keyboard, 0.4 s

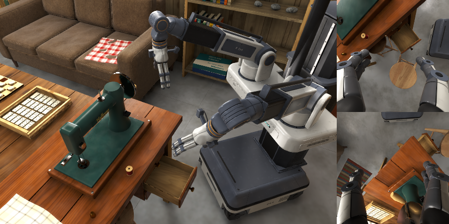R -38 671 928, 0 100 0, 31 0 -95, 126, tips 0 -75 146, 12 74 147, -12 74 147. L 73 690 543, -39 89 25, 87 28 40, 104, tips 0 61 146, 12 -59 147, -12 -59 147. Camera 1614, 0 69 72, 100 1 0

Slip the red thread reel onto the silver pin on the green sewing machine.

L> a52 f26 w2 i6 q13 j5 x25 thumb 0 -8 0 index 0 13 0 middle 0 13 0
